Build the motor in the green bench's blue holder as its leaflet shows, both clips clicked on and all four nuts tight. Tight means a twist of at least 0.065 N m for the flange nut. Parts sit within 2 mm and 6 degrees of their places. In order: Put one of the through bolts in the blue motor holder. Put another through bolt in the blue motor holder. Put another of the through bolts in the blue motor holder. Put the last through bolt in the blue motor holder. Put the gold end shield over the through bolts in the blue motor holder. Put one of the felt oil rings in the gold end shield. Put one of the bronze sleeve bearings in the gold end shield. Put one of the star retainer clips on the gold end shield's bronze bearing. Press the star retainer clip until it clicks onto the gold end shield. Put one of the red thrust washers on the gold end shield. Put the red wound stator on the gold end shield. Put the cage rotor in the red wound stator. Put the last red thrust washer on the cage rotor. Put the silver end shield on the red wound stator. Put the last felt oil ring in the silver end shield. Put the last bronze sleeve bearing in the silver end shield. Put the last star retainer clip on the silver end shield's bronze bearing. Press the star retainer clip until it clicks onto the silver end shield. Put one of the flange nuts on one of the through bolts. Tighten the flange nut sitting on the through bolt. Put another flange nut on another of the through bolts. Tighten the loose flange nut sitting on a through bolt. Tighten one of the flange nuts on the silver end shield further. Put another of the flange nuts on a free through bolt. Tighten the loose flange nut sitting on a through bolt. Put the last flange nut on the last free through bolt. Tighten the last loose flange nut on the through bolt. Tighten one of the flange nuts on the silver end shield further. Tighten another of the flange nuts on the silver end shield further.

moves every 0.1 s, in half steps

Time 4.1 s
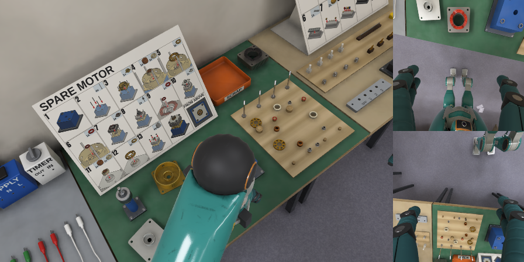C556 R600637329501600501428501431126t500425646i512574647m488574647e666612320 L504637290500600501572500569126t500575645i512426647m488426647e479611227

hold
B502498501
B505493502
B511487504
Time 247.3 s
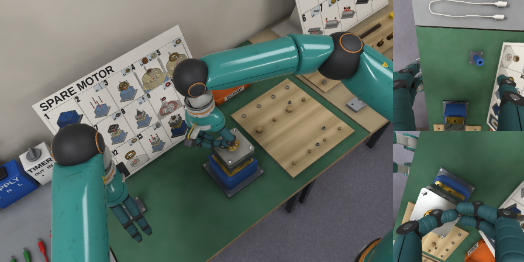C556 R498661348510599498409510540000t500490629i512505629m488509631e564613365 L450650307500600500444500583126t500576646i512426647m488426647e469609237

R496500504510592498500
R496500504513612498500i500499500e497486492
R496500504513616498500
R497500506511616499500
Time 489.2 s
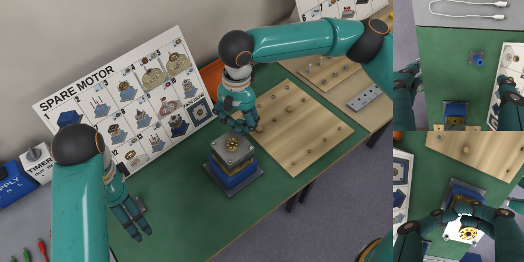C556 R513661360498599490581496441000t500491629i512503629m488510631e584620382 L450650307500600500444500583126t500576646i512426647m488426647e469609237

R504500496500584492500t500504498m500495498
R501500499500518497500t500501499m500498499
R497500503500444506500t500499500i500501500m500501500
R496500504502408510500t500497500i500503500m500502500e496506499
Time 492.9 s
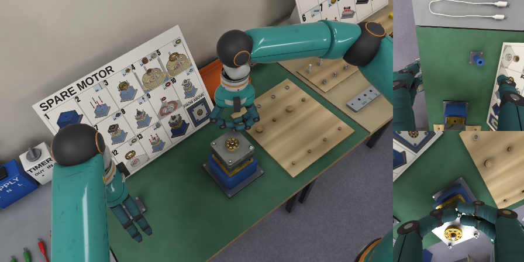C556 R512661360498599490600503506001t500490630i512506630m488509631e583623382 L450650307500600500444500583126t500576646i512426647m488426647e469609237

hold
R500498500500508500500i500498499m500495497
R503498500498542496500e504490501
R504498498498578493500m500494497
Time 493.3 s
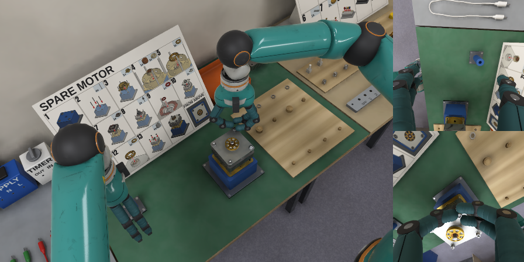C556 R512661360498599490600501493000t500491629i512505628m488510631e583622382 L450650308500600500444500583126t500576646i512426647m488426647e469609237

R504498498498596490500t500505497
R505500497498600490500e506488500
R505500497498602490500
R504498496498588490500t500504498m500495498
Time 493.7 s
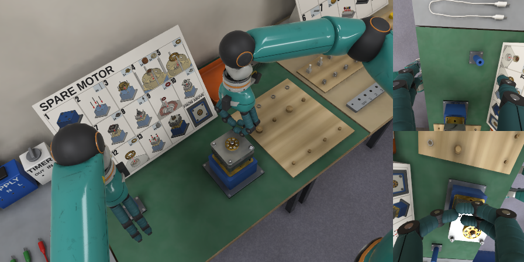C556 R513661360498600490569495428000t500491629i512504628m488510631e585620382 L450650307500600500444500583126t500576646i512426647m488426647e469609237

R501500499500518497500t500501499m500498499
R497500503500444506500t500499500i500501500m500501500e499500499
R496500504502408510500t500497500i500503500m500502500
R495500503502402510500t500496500i500504500m500504500
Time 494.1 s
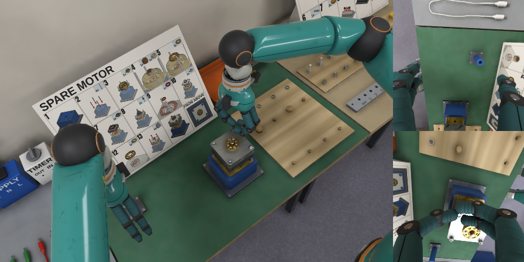C556 R513661360498599490583496444001t500490629i512505628m488511631e584620382 L450651307500600500444500583126t500576646i512426647m488426647e469609237

R496500502502402510500i500505501m500502500
R496500502502408510500t500505500i500498502m500494499
R496500502502442504500i500498502m500494499e496500499
R499500499501480501500i500497501m500494499
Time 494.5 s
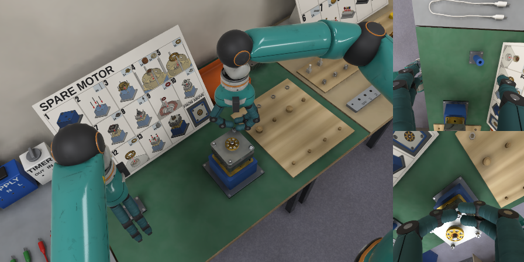C556 R512661360498599490600502502000t500491630i512507630m488509631e583622382 L450650308500600500444500583126t500576646i512426647m488426647e469609237

Rt500500499i500501500m500499499
Rt500501498i500500499m500497498
R500500500t500504496i500498498m500496497
R500500500500506500500t500504497
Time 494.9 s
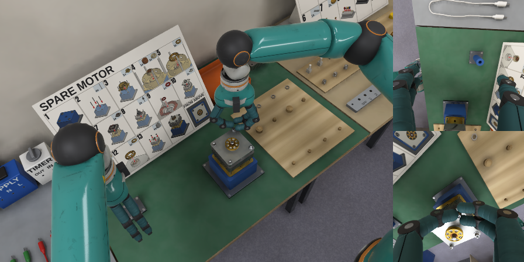C556 R512661360498600490600502503000t500491629i512506629m488509631e583622382 L450650308500600500444500583126t500576646i512426647m488426647e469609237

R501500499498540496500t500502499i500499500m500498499
R504500498498578493500m500497498
R505500497498596490500e506490500
R504500496498598490500t500502499m500496498
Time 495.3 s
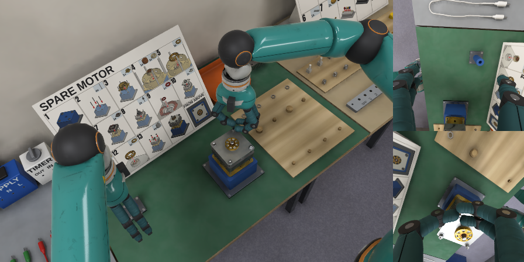C556 R513661360498599490590497457000t500492629i512505629m488509631e584621382 L450650308500600500444500583126t500576646i512426647m488426647e469609237

R503498494498598490500i500499500
R501498496497586492500e506490500
R499500499499518499500t500501500i500500499m500499499
R496500502502444507500t500499500i500501500m500501500
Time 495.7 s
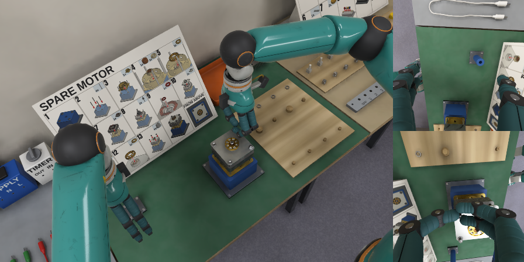C556 R513661360498599490559493420000t500492629i512504629m488509631e585620382 L450651307500600500444500583126t500576646i512426647m488426647e469609237

R495500503502408510500t500497500i500503500m500503500e493508499
R495500503502400510500t500496500i500504500m500504500
R494500500503400508500t500496500i500504500m500503500
R494502500503408508500t500504501i500497502m500495500e491506498
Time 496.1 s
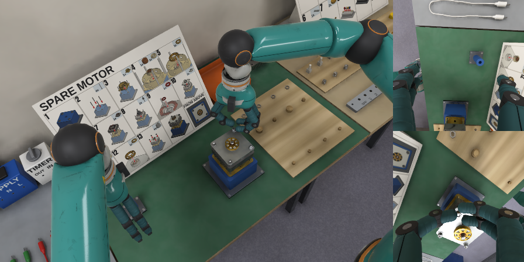C556 R512661360498599490597500478004t500489629i512508629m488512631e583622382 L450650307500600500444500583126t500576646i512426647m488426647e469609237

R496500502500442506500i500497502
Ri500496501
Rt500501498i500500499m500498498
Rt500502497i500499499m500496497
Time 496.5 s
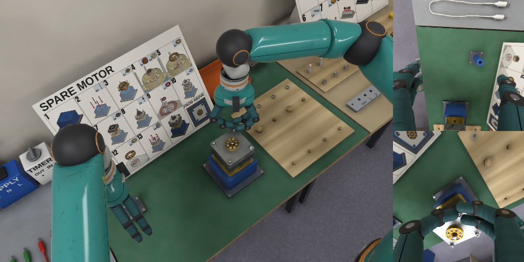C556 R512661360498599489600502503000t500491631i512505631m488510632e583622382 L450650307500600500444500583126t500576646i512426647m488426647e469609237

Rt500504496i500498498m500495496
R501500501500506500500t500505496
R503500500500540497500t500506496m500494496
R506500500500578492500i500499499
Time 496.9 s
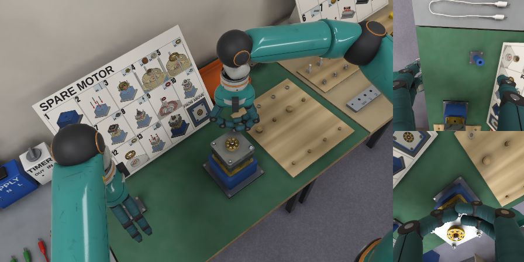C556 R512661360498599490600501491000t500491630i512503629m488510631e583622382 L450650307500600500444500583126t500576646i512426647m488426647e469609237

R506500500498594490500e506490503
R504498498498598490500
R504498496498598490500e507484498
R504500496498584490500t500504498m500495498
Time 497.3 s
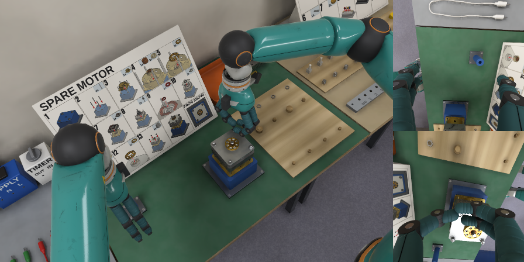C556 R513661360498599490569494427000t500492629i512503628m488511631e585620382 L450651308500600500444500583126t500576646i512426647m488426647e469609237

R501500499500518497500t500501499m500498499
R497500503500444506500t500499500i500501500m500501500
R496500504502408510500t500497500i500503500m500502500e497506500
R495500503502402510500t500496500i500504500m500504500
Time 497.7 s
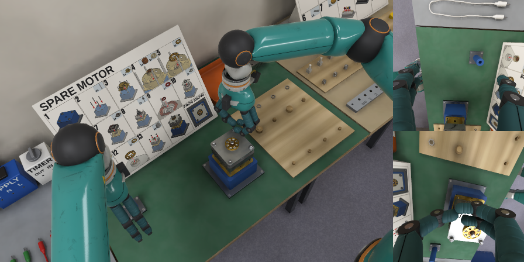C556 R513661360498599490583496444000t500491629i512504628m488511632e584620382 L450650308500600500444500583126t500576646i512426647m488426647e469609237

R494500500502402510500t500496500i500507501m500502500
R496502502502408510500m500500499
R497500503502442507500i500505502
hold
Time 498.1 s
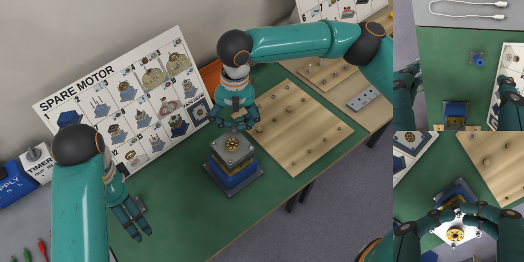C556 R512661361498599490600502502007t500487629i512510630m488513631e583623382 L450651307500600500444500583126t500576646i512426647m488426647e469609237

hold
R500500497500500500500
hold
R500500500
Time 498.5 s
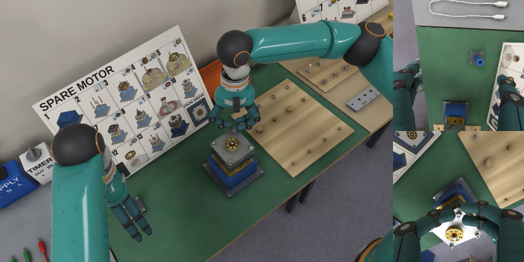C556 R512661360498599490600502503008t500487629i512512630m488513631e583623382 L450650307500600500444500583126t500576646i512426647m488426647e469609237

hold
R500500500
Rt500505500i500495500m500495500
hold
Rt500505500i500495500m500495500
Rt500501500i500495500
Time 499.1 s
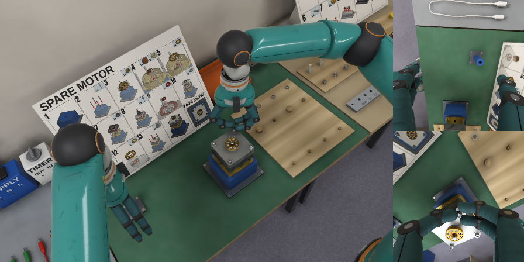C556 R512661360498599490600503503001t500490630i512507631m488510632e583623382 L450650307500600500444500583126t500576646i512426647m488426647e469609237

R501500499500522497500t500501498i500500499m500498498
R504500498498562493500t500503497i500499498m500496497e506490503
R504500498498588490500t500505497i500499498m500495497
R506500500498596490500m500495497
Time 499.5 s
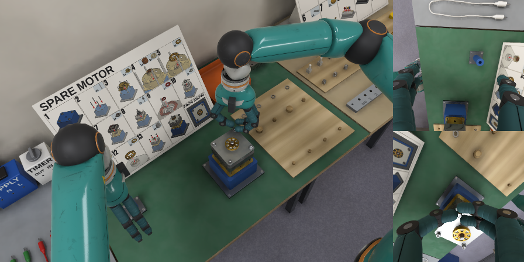C556 R512661360498599490594498465000t500490629i512505629m488510631e583621382 L450650308500600500444500583126t500576646i512426647m488426647e469609237

R505500497498598490500t500505497i500498499m500494497e508486500
R504500496498598490500
Rt500502499m500497498
R499500501500478503500t500499500i500501500m500499500
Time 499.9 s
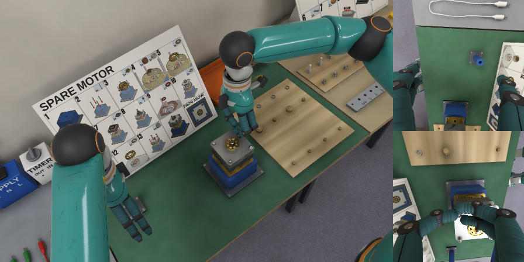C556 R513661359498599490557493418000t500491629i512504628m488510632e585619382 L450650307500600500444500583126t500576646i512426647m488426647e469609237

R497500503500422508500t500498500i500503501m500502500
R496500504502402510500t500497500i500504501m500503500e494510500
R495500503502400510500t500497500i500506501
R496500502502402510500i500505501m500502499
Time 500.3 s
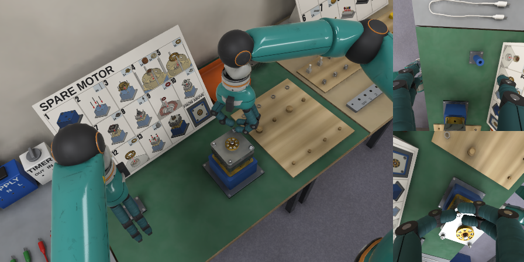C556 R512661360498599490595499469004t500488629i512508629m488512632e584622382 L450650307500600500444500583126t500576646i512426647m488426647e469609237

R496500502502424507500t500505500i500497501m500494499e496504499
R497500500502464504500i500496501m500494499
Rt500505500
R500500500500498500500t500500499i500501500m500499499
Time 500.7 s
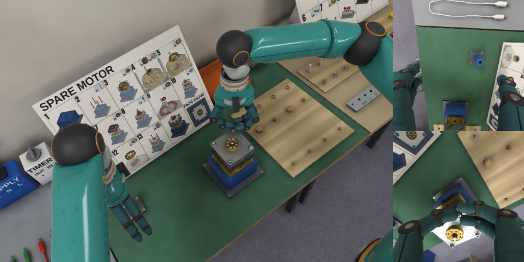C556 R512661360498599490600502503000t500491630i512506630m488509632e583622382 L450650308500600500444500583126t500576646i512426647m488426647e469609237

Rt500502498i500500499m500497498
Rt500503497i500498498m500496497
Rt500504497i500497498
hold
R501498499500522497500t500504498m500495498
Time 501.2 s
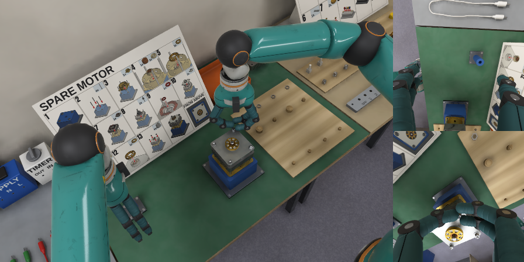C556 R512661360498599490600502504000t500492629i512504629m488509631e583622382 L450650308500600500444500583126t500576646i512426647m488426647e469609237

R504498498500562494500i500499500m500495497
R505498497498588493500e507492504
R505500497498596490500t500504498i500499500m500494497
R504500496498598490500e507486498
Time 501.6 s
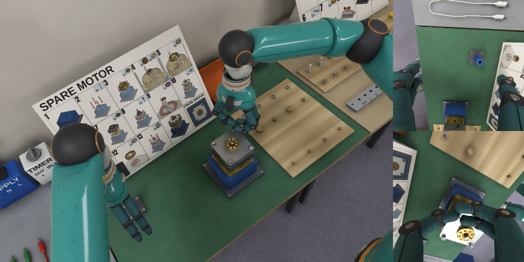C556 R513661360498599490586496449000t500493629i512504629m488509631e584621382 L450650308500600500444500583126t500576646i512426647m488426647e469609237

R503500494498600490500i500499500
R500500497500556494500t500502499m500497498
R496500502500476503500t500499500i500501500m500500499
R495500503500420508500t500498500i500502500m500502500e496506499
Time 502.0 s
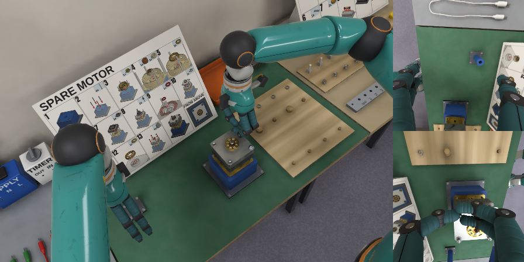C556 R513661360498599490565494424000t500493629i512504629m488509631e585620382 L450650307500600500444500583126t500576646i512426647m488426647e469609237

R495500503502402510500t500496500i500503500m500503500
R493500502502400510500t500495500i500504500m500504500
R494500500502402510500m500502500
R496502502502424507500t500504501i500498502m500494500e496504499
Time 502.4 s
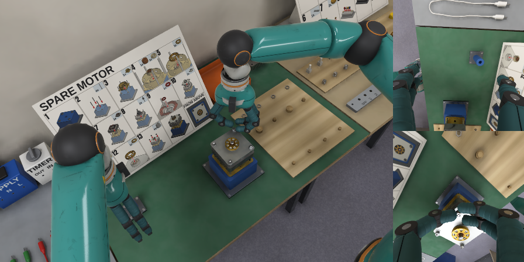C556 R512661360498599490599501487004t500488629i512508629m488513631e583622382 L450650307500600500444500583126t500576646i512426647m488426647e469609237

R499500501502464504500t500505501m500495500
Rm500494499
R501500501500500500500t500500499i500501500m500498498
Rt500502497i500500499m500496497
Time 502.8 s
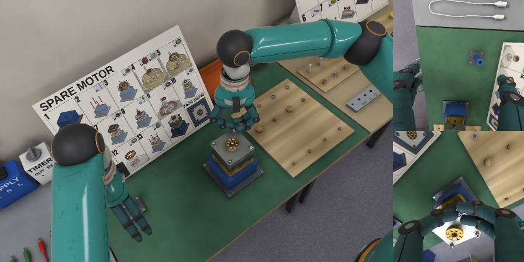C556 R512661360498599490600502503000t500491630i512505631m488510632e583622382 L450650307500600500444500583126t500576646i512426647m488426647e469609237

Rt500504496i500498498m500495496
R500500500500522497500t500505496
R503500500500560494500t500506496m500495497
R504500498500588492500t500505497m500494497
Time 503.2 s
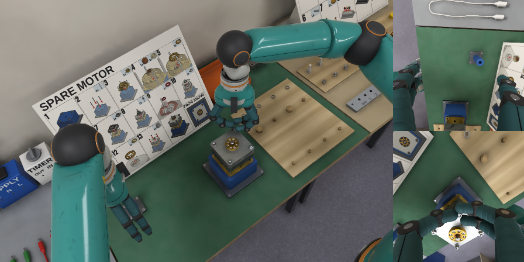C556 R512661360498599490598500483000t500491629i512504629m488510631e583622382 L450650307500600500444500583126t500576646i512426647m488426647e469609237

R505498497498598490500e507486501 Le500500500
R505498497498598490500t500505497
R504498496498598490500
R501500499497554495500t500502499m500497499
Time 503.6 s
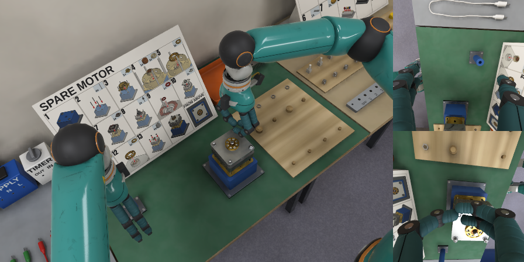C556 R513661360498600490561493421000t500491629i512503629m488510632e585620382 L450650307500600500444500583126t500576646i512426647m488426647e469609237

R499500501500476503500t500499500m500500499e500500500
R497500503502422507500t500498500i500502500m500501500
R497500503502404510500t500496500i500503500m500503500
R495502503502402510500i500507501e494510500
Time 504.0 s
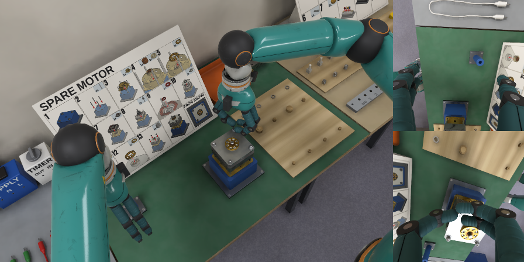C556 R513661360498599490588497452001t500489629i512505629m488511631e584621382 L450650307500600500444500583126t500576646i512426647m488426647e469609237

R493500502502402510500i500507501m500502499
R496500502502424507500m500500499
R499500501502462504500t500499500i500503501
hold
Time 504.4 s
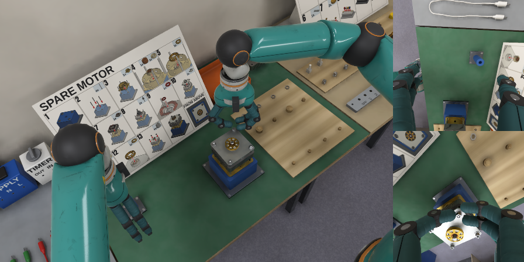C556 R512661361498599490600502503007t500487629i512511630m488513631e583623382 L450650307500600500444500583126t500576646i512426647m488426647e469609237

hold
R500500497
Rt500504500i500496500m500496500
Rt500505500i500495500m500495500
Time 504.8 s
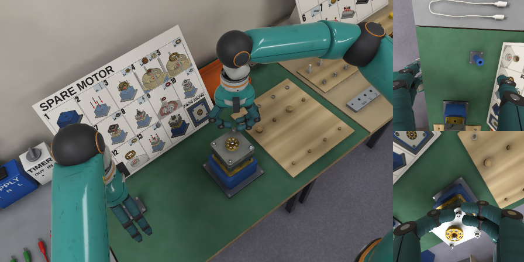C556 R512661360498600490600502503007t500487629i512511630m488512631e583623382 L450650307500600500444500583126t500576646i512426647m488426647e469609237

Rt500505500i500495500m500495500
Rt500504500i500495500m500495500
Rt500500499i500500499m500498499
Rt500502498i500500499m500496497
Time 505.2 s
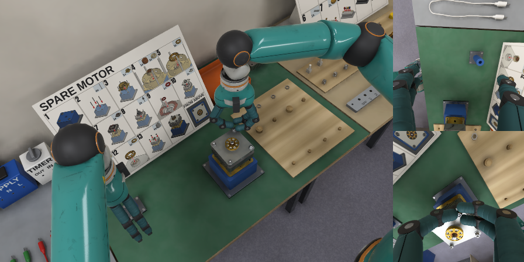C556 R512661360498599490600502503000t500490630i512506630m488509632e583623382 L450650307500600500444500583126t500576646i512426647m488426647e469609237

R500502500t500504496i500499498m500495496
hold
R501500499499506499500t500505497i500497499m500494497
R503500500498540496500e504492501
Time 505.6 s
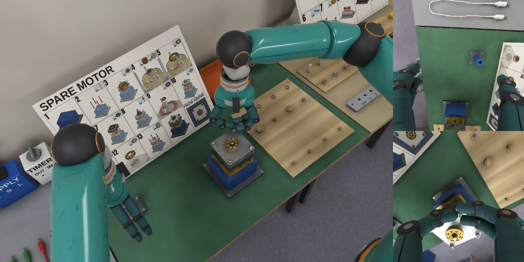C556 R512661360498599490600502501000t500490629i512505629m488510631e583623382 L450650307500600500444500583126t500576646i512426647m488426647e469609237

R504500498498578493500
R505500497498594490500
R505500497498598490500e507488501 Le500502500
R505500497498598490500
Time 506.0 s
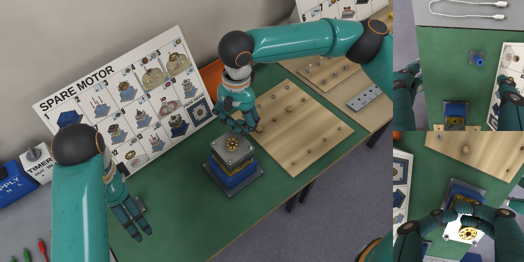C556 R513661360498599490581496441000t500491629i512503628m488510632e584621382 L450651308500600500444500583126t500576646i512426647m488426647e469609237

R503500497498586490500t500504498m500495497
R500500500500518497500t500501499m500498499
R499500501500444506500t500499500i500501500m500501500e500502500
R497500503502408510500t500497500i500503500m500502500
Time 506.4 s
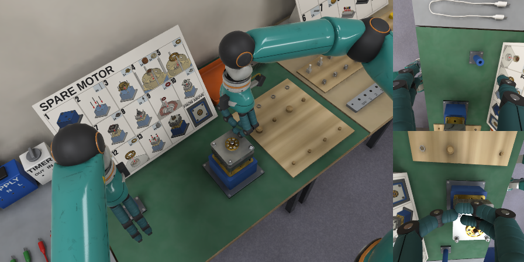C556 R513661360498599490571494430000t500490629i512503628m488510632e584620382 L450650307500600500444500583126t500576646i512426647m488426647e469609237

R496500504502402510500t500496500i500504500m500504500
R495502503502402510500t500497500i500506501e493508499
R494500500502408510500t500505500i500498502m500494499
R497498500502442507500i500497502m500494499
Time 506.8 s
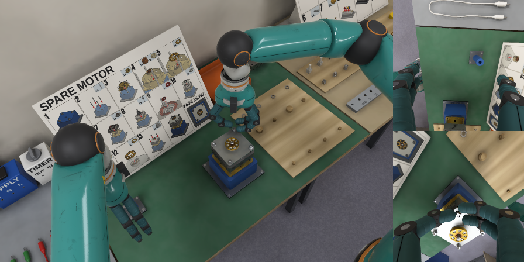C556 R512661360498599490600501494004t500488629i512508629m488512632e583622382 L450650307500600500444500583126t500576646i512426647m488426647e469609237

R499500501m500494499
Rt500500499i500501500m500498498
R500502500500500500500t500502498i500500499m500496497
Rt500504496i500499498m500495496
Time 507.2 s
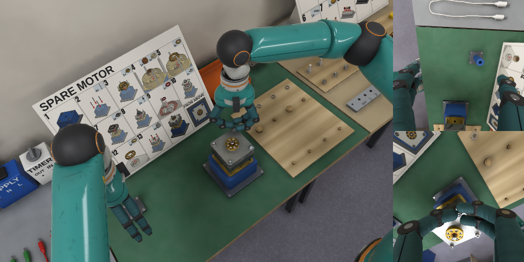C556 R512661360498599490600502503000t500490630i512505630m488509631e583622382 L450650307500600500444500583126t500576646i512426647m488426647e469609237

R500500500499506499500t500505496i500497498m500495497
R503500500498540496500t500505497
R506500500500578492500m500494497
R506500500498596490500e509488502
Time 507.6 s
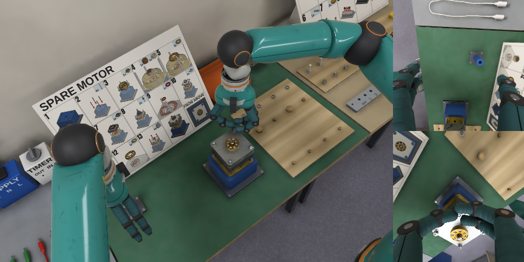C556 R512661360498599490597499474000t500491629i512503628m488510631e583622382 L450650307500600500444500583126t500576646i512426647m488426647e469609237

R504500498498598490500
R504500496498598490500
R504500496498584490500t500504498m500495498e504488498 Le500504500
R501500499500516497500t500501499m500498499
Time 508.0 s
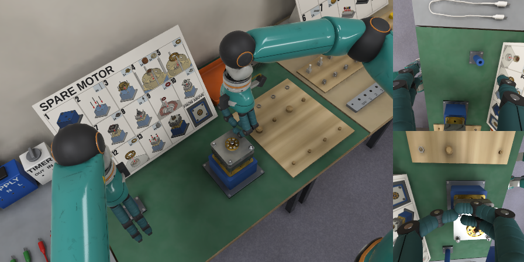C556 R513661359498599490557493418000t500491629i512503628m488510632e585619382 L450651308500600500444500583126t500576646i512426647m488426647e469609237

R497500503500444506500t500499500i500501500m500501500
R495500503502410510500t500497500i500502500m500502500
R496502504502402510500t500496500i500504500m500504500e496510499
R496500502502400510500i500507501m500503500
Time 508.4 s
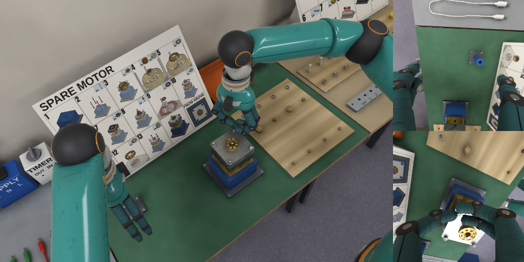C556 R512661360498599490592497460002t500489629i512505628m488512632e584621382 L450650308500600500444500583126t500576646i512426647m488426647e469609237

R496500502502408510500t500505500i500499502m500494499
R497500500502444507500m500494499
R497500500500480503500i500497501m500494499
Rt500500499i500501500m500499499
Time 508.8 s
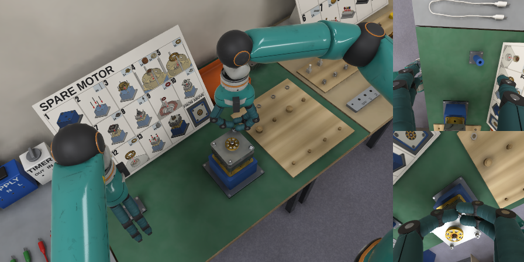C556 R512661360498599490600502503000t500492630i512505630m488509632e583623382 L450650308500600500444500583126t500576646i512426647m488426647e469609237

Rt500501498i500500499m500497498
R501500499t500502497
R501500499500506500500i500499499
R501500499500540494500t500502499e503488500
